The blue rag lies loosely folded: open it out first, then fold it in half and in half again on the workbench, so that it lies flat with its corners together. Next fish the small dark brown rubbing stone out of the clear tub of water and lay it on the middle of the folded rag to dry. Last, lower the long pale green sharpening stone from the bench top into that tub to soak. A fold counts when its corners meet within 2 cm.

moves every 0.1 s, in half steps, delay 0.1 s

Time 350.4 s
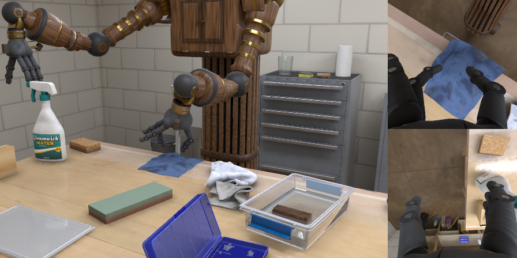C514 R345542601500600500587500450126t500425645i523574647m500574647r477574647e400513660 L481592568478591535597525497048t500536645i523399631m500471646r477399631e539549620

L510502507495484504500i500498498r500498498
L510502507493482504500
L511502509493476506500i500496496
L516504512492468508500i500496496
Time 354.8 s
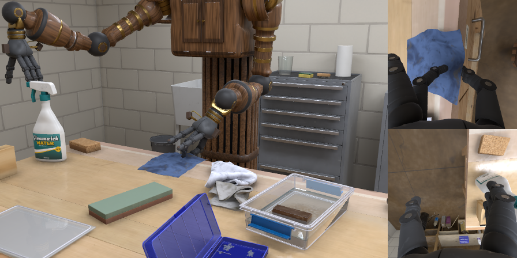C514 R345542601500600500587500450126t500425645i523574647m500574647r477574647e400513660 L493603575442579478543552574016t500518645i523400632m500485646r477399631e567555664

L504498505t500495500m500505500
L504498507t500495500m500505500
Lt500495500m500505500
Lt500495500m500505500
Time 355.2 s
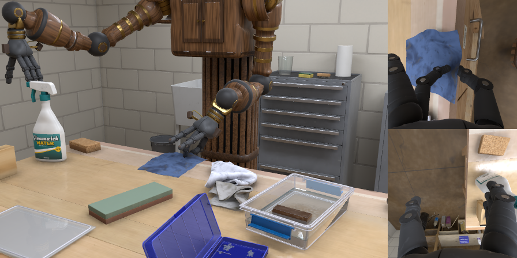C514 R345542601500600500587500450126t500425645i523574647m500574647r477574647e400513660 L494603577442579478543552574005t500513645i523400632m500490647r477399631e568555665

Lt500495500m500500499
L500498500502500499500t500495500m500499499
L499484498509500495500t500495500
L496466493516500491500t500495500
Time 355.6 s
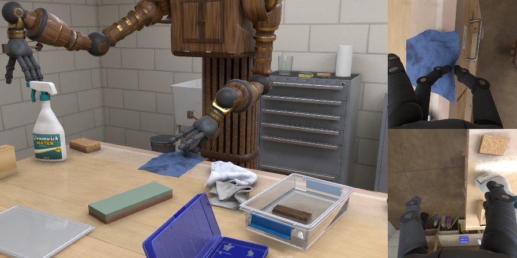C514 R345542601500600500587500450126t500425645i523574647m500574647r477574647e400513660 L494603577443580479543550575000t500508645i523400632m500490646r477399631e568555665

L489460484523500487500t500495500
L487460477523500485500t500499499m500502499
L491474484514500490500t500496498i500499499m500508498r500499499
L496490495505500496500t500493496i500502501m500513495r500502502
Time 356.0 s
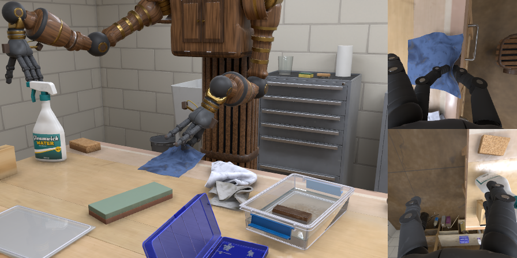C514 R345542601500600500587500450126t500425645i523574647m500574647r477574647e400513660 L492594573451587492547534582000t500506645i523400631m500489647r477399631e560557653

L501498502t500491496i500505504m500514494r500506505
Li500506505r500507506
Li500505503r500507506
Li500503502r500506504
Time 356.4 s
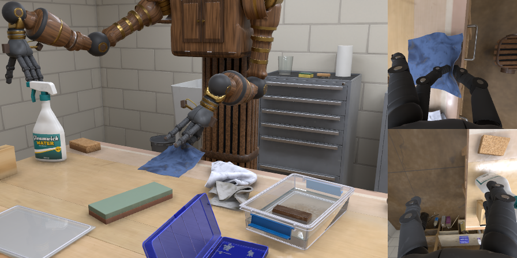C514 R345542601500600500587500450126t500425645i523574647m500574647r477574647e400513660 L492594573451587492547534582000t500506645i523407638m500489647r477406636e560557653

Li500502502
Li500506503r500504502
Li500504502r500505503
Li500501500r500506503
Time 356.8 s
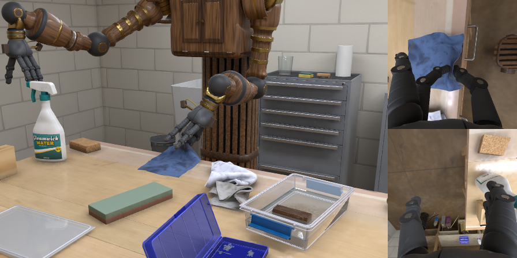C514 R345542601500600500587500450126t500425645i523574647m500574647r477574647e400513660 L492594573451587493547534582000t500506645i523416643m500489646r477413641e560557653

L495486491505498495500r500506503
L487468477511498488500
L481458468515498485500r500505502
L479456464513496488500
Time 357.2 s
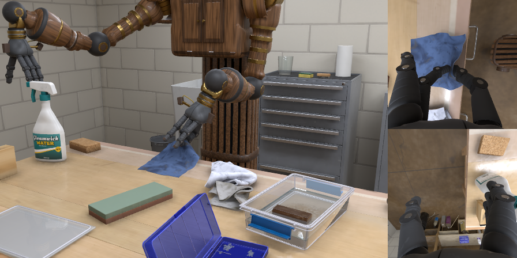C514 R345542601500600500587500450126t500425645i523574647m500574647r477574647e400513660 L491590570455589497547527584000t500506645i523417644m500490646r477418643e556556648

L474460453516496489500r500504502
L467466436523496485500r500502501
L462480425525498485500
L460502424523500485500
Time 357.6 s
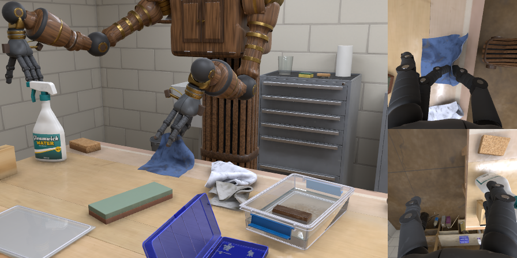C514 R345542602500600500587500450126t500425645i523574647m500574647r477574647e400513660 L484582559465593509547510588000t500506645i523417644m500490646r477422645e547553629

L461522430521500486500
L469536440516500489500
L473546449512500492500
L478554458507500496500
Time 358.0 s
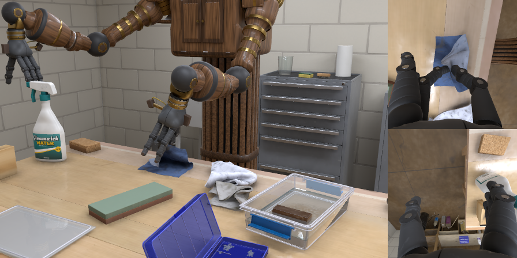C514 R345542601500600500587500450126t500425645i523574647m500574647r477574647e400513660 L476590543474594524547490588000t500506645i523417644m500490646r477422645e536540602

L482556468504500499500
L491538482
hold
L501502502
